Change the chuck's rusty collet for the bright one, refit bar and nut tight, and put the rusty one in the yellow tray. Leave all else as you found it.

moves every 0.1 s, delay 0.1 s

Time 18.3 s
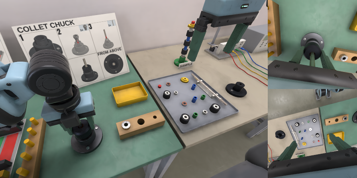C544 R552543328500600500405500468110e612489280 L461592302500600500587500549053e395545263

L500500500500443500500
L500500500500443500500
L500500500500442500500
L500500500500442500500e500498500
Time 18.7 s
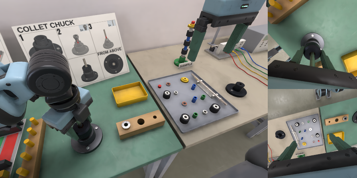C544 R552543328500600500405500468110e612489280 L461592302500600500531500595053e395544263

L500500500500443500500
L500500500500443500500
L500500500500443500500e500499500
L500500500500443500500
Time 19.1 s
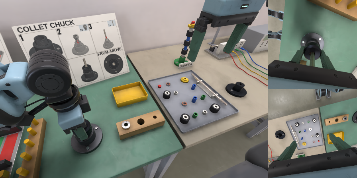C544 R552543328500600500405500468110e612489280 L461592302500600500448500586053e395545263

L500500500500443500500
L500500500500443500500e500499500
L501500500500443500500
L500500500500443500500
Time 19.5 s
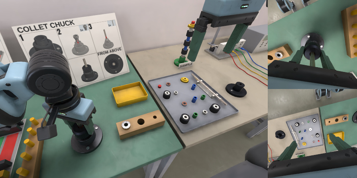C544 R552543328500600500405500468110e613489280 L461592302500600500401500517052e395544263

L500500500500443500500
L500500500500442500500e500498500
L501500500500442500500
L501500500500443500500
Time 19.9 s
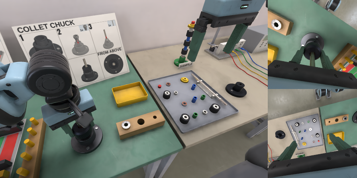C544 R552543328500600500405500468110e613489280 L461592302500600500430500429052e395544263

L500500500500443500500e500498500
L500500500500443500500
L500500500500445500500
L501500500500462500500
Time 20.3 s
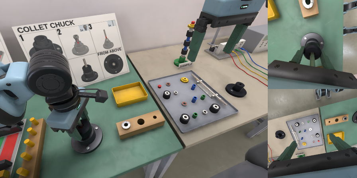C544 R552543328500600500405500468110e612489280 L461592302500600500507500400052e395544263

L501500500500485500500
hold
hold
L500500500500499500514
L500500500500503500512
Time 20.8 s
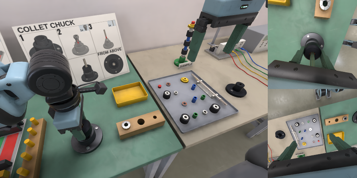C544 R552543328500600500405500468110e613489280 L461592302500600500520500402052e395545263

L500501500500523500500
L500501500500545500500e500498500
L500500500500556500500
L500500500500557500500
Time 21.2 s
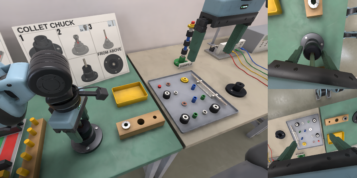C544 R552543328500600500405500468110e613489280 L461592302500600500487500401064e395544263

L500501500500557500500
L500500500500557500500e500500500
L500500500500557500500
L500500500500557500500e500498500
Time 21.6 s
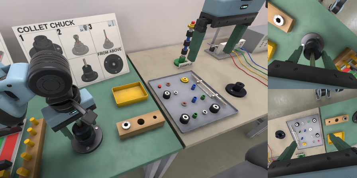C544 R552543328500600500405500468110e613489280 L461592302500600500417500445064e395545263

L500500500500557500500
L500500500500557500500
L500500500500557500500e501499501
L500500500500557500500
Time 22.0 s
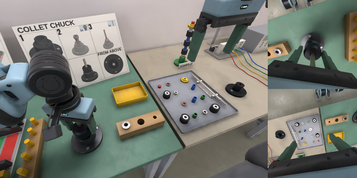C544 R552543328500600500405500468110e612489280 L461592302500600500404500527064e395545263

L500500500500557500500
L500500500500557500500e500498500
L500500500500557500500
L500500500500557500500
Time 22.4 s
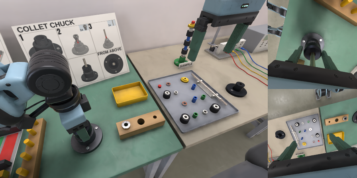C544 R552543328500600500405500468110e613489280 L461592302500600500458500591064e395544263

L500500500500556500500
L500500500500556500500e500498500
L500500500500558500500
L500500500501557500500
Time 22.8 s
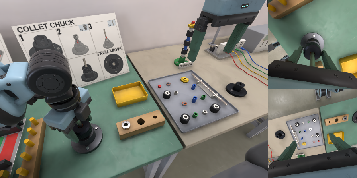C544 R552543328500600500405500468110e613489280 L461592302500600500540500592064e395544263

L500500500501557500500e500499500
L500500500500557500500
L500500500500554500460
L500500500500537500460
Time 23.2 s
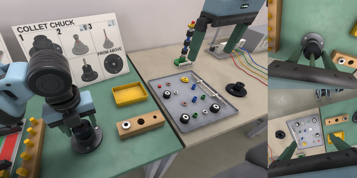C544 R552543328500600500405500468110e613489280 L461592302500600500595500530064e395544263

L500500500500512500460
L501500500500481500490e500497500
L500500500500457500490
L500499500500445500490
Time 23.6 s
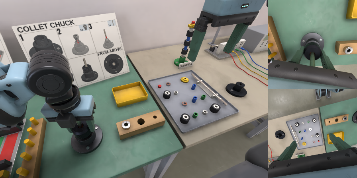C544 R552543328500600500405500468110e613489280 L461592302500600500600500510054e395544263

L500499500500442500500
L500499500500442500500e500498500
L500499500500443500500
L500500500500443500500
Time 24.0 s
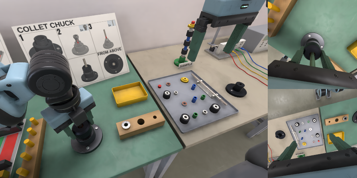C544 R552543328500600500405500468110e613489280 L461592302500600500559500581054e395544263

L500500500500443500500e500499500
L500500500500443500500
L500500500500443500500
L500500500500443500500e500499500
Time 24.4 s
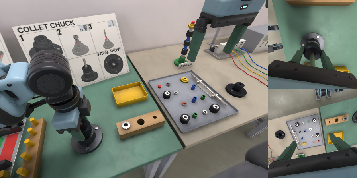C544 R552543328500600500405500468110e613489280 L461592302500600500478500598054e395544263

L500500499500443500500
L500500499500443500500
L500500499500443500500e500499500
L500500499500443500500
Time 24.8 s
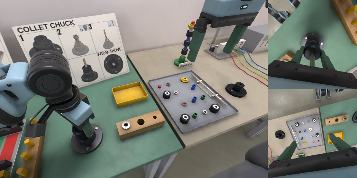C544 R552544328500600500405500468110e613489280 L461592302500600500407500538054e395544263

L500499499500443500500
L500499499500443500500e500499500
L501499499500443500500
L501499499500443500500
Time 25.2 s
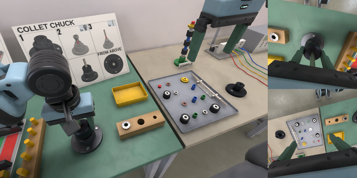C544 R552543328500600500405500468110e613489280 L461592302500600500406500465054e395544263

L501500499500443500500e500499500
L501500499500443500500
L501500499500443500500
L501499500500445500500e501499501
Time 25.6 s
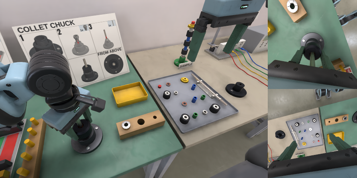C544 R552543328500600500405500468110e613489280 L461592302500600500466500406054e395544263

L501499500500462500500
L501500500500484500500
hold
hold
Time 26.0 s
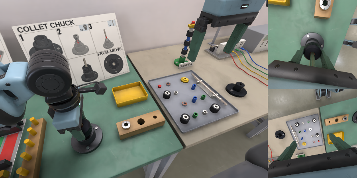C544 R552543328500600500405500468110e613489280 L461592302500600500520500402054e395544263

L501500500500500500515
L501500500500503500511
L501500500500522500500
L500500500500543500500
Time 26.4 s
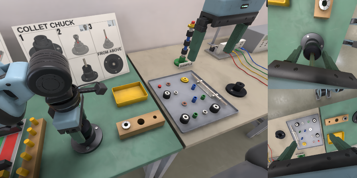C544 R552543328500600500405500468110e612489280 L461592302500600500515500401064e395544263

L500500500500553500500e500498500
L500500500500555500500
L500500500500554500500
L500501500500554500500
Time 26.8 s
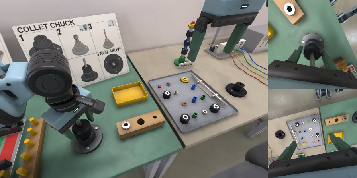C544 R552543328500600500405500468110e612489280 L461592302500600500441500419065e395544263

L500500500500555500500e500498500
L500500500500555500500
L500500500500554500500
L499500500500555500500
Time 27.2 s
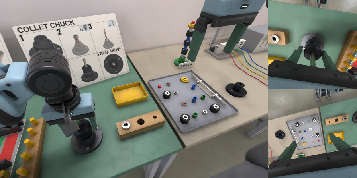C544 R552543328500600500405500468110e612489280 L461592302500600500401500488065e395544263

L500500500500555500500e500498500
L500500500500555500500
L500500500500555500500
L500500500500554500500
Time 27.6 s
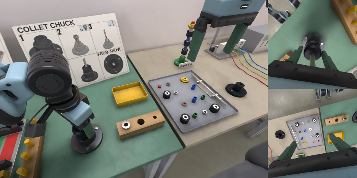C544 R552543328500600500405500468110e612489280 L461592302500600500424500565065e395544263

L500500500500554500500e501497501
L500500500500555500500
L500500500501555500500
L500500500501554500500
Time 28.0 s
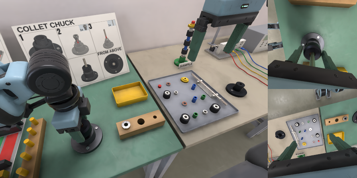C544 R552543328500600500405500468110e612489280 L461592302500600500495500600065e395544263

L500500500500554500500e500498500
L500500500500555500500
L500500500500555500500
L500500500500552500460
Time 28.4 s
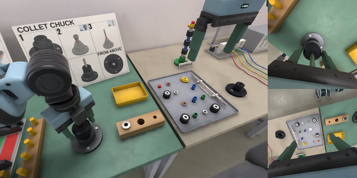C544 R552543328500600500405500468110e612489280 L461592302500600500570500572065e395544263

L500500501500532500460
L500500500500509500460
L500500500501479500490e500496500
L500500500500455500490
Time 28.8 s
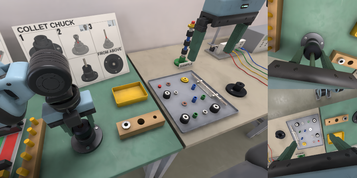C544 R552543328500600500405500468110e613489280 L461592302500600500589500545053e395545263

L500499500500444500490
L500499500500442500500e500499500
L500499500500442500500
L500499500500443500500
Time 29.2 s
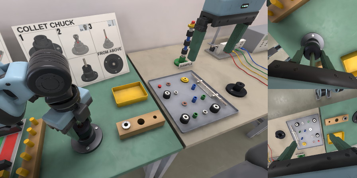C544 R552543328500600500405500468110e613489280 L461592302500600500528500596053e395544263

L500499500500443500500e500498500
L500499500500443500500
L500499500500443500500
L500499500500443500500
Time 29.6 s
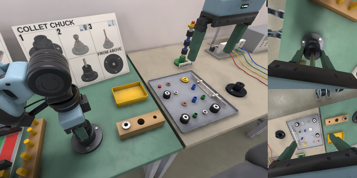C544 R552543328500600500405500468110e612489280 L461592302500600500446500584053e395544263

L500499499500443500500e500497500
L500499499500443500500
L500499499500443500500
L500499499500443500500
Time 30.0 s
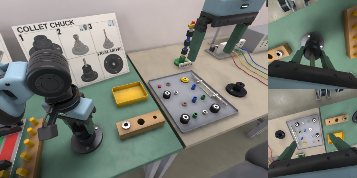C544 R552543328500600500405500468110e612489280 L461592302500600500401500514053e395544263

L500499499500443500500e500497500
L500499499500443500500
L501498499500443500500
L501498500500444500500e501499501
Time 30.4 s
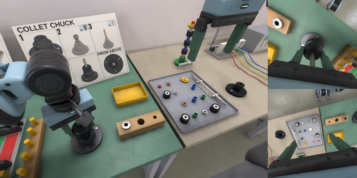C544 R552543328500600500405500468110e613489280 L461592302500600500424500435053e395544263

L501498500500443500500
L501496500500442500500
L501495500500446500500e500495500
L500496500500467499500
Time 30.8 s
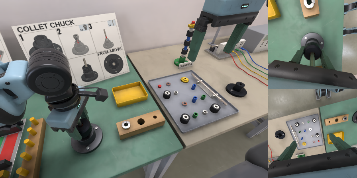C544 R552543328500600500405500468110e613489280 L461591302500600500499500400053e395544263

L500498500500488499500
L500500500500498500500
hold
R502501499 L500497500
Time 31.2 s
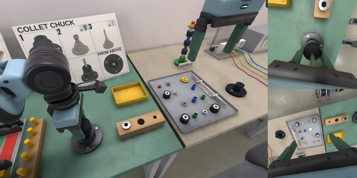C544 R552543328500600500405500468110e613489280 L461590302500600500519500402053e395543263

R511503496 L500488499
R523506492 L500477499
R537510488 L500464500
R547514484 L500455500e502469499
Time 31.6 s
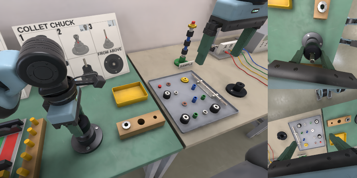C544 R559545325500600500405500468110e617492278 L461584302500600500518500402053e395540263

R550515482 L498451499
R547515482 L495454498e500453490
R532511488 L492472497e497462488
R517506493 L491488497e495481490
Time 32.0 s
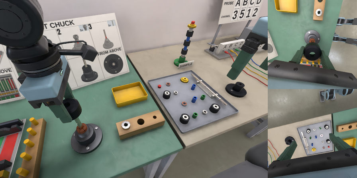C544 R580552318499600501405499468110e636515269 L459564301500600500518500402053e394522260

R510503496 L491498497e494494493
R509503497 L491498497e494495493
R510503497 L492497497e494493492
R510503497 L492497497
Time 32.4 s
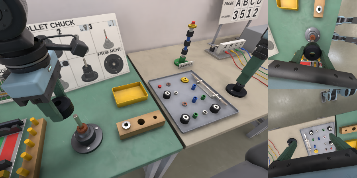C544 R584553316500600500405500468110e639521268 L456563300500600500518500402053e393520258

R510502497 L492498496
R510503496 L491498496
R511503496e503520500 L491497497
R510503497e503517499 L492497497
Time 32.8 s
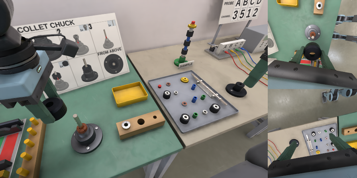C544 R588554314500600500405500468110e641530268 L452562299500600500518500402053e390519255

R506503497499499500500e504496490 L493498496
R503503496498498499500e502457474 L493499497
R505502495e497430459 L493500497
R508501497501501500500e486421454 L494499496
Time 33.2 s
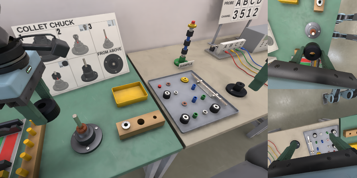C544 R590556313501600498406500466110e642526263 L449562297500600500518500402053e387519252

R510500499502502501500e484441463 L494499497
R509501499e491474480 L494500498
R507502499 L494500498
R506502499 L495500497
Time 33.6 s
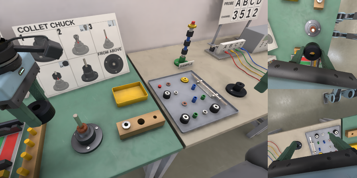C544 R594556312500600500405500468110e637503249 L446562296500600500518500402053e386519251

R506502498 L494500497
R506502498 L494500497
R507502498 L494499497
R507502498 L494499497
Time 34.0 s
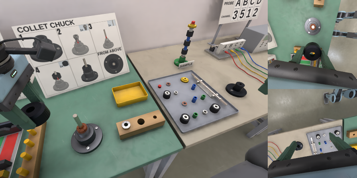C544 R597557311500600500405500468110e638503246 L444562295500600500518500402053e384520249

R507501498 L494500497
R507501498 L494500497
R507502497 L494500497
R512504496 L489500495
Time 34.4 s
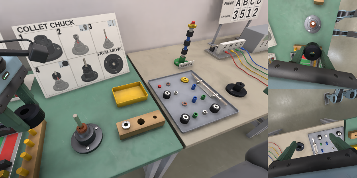C544 R600558310500600500405500468110e638504244 L441562294500600500518500402053e382521247

R528509490 L473501489
R537512485500500500496 L459502483
R524512483 L453503479e476508460
R501511486500500499494 L453503480e479506459
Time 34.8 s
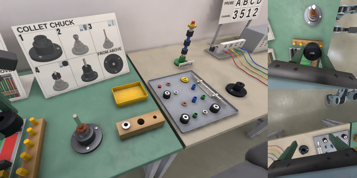C544 R612563305499600500405499468106e639505233 L425564288500600500518500402053e372524233

R473507492500500499500 L458502483
R453502497500500500494 L467502487
R446500499 L477502491
R446500499500500500494 L486501494
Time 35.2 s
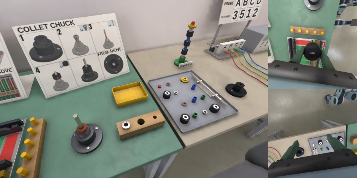C544 R598564303500600500405500468094e639505236 L411565282500600500518500402053e367527222

R448501499
R450501499500500501495
R452501499e483486537 L500499501
R453500499500500501494e474473531
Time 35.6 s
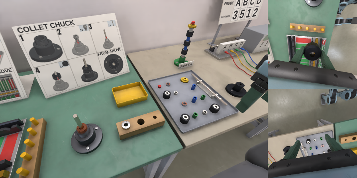C544 R576565303501600500405501468083e637504253 L409565281500600500518500402053e366528219

R450500498
R446500498500500501494
R444501499
R443501499500500501494e453479535
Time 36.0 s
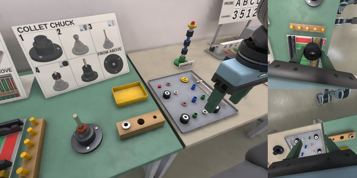C544 R554565302501600500405501468071e622489267 L409565281500600500518500402053e366528220

R443501499e458494540
R444501499500500501494e459501541
R443500499e457505540
R442500499500500502495e455508537
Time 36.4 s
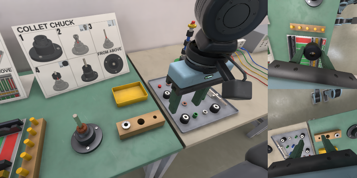C544 R527565302501600501405501468059e597484287 L409565281500600500518500402053e366528220

R453501499e464512530
R469501499e477515524
R479500500e487519522
R482500500e489525524
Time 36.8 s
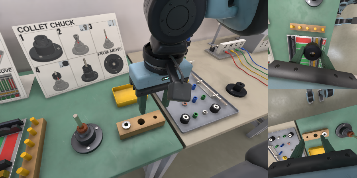C544 R512566302500600501405500468054e586490299 L409565281500600500518500402053e366528220

R482501500e488533527
R482501500499499500500e486548533
R485500500500500500494e486561535
R492500501e490552525
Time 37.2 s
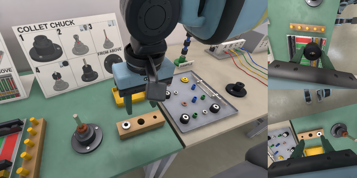C544 R505566302500600500406500467054e582503309 L409565281500600500518500402053e366528220

hold
hold
R500500499
hold
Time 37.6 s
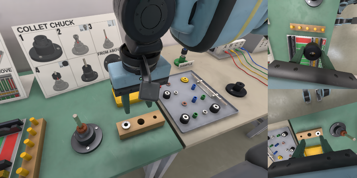C544 R504566302500600501405500468048e579516315 L409565281500600500518500402053e366528220

hold
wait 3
R501500502500501500500
R503499503
R505499504501502500500e505495497
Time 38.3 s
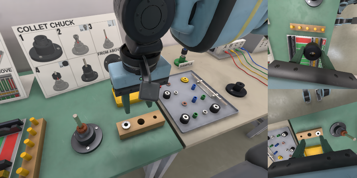C544 R504566303500600501405500469048e580516315 L409565281500600500518500402053e366528219

R506499506502502499500e505492496
R507499507502503499500e506492496
R508498509503504499500e508491495
R510498510503504499500e509488493
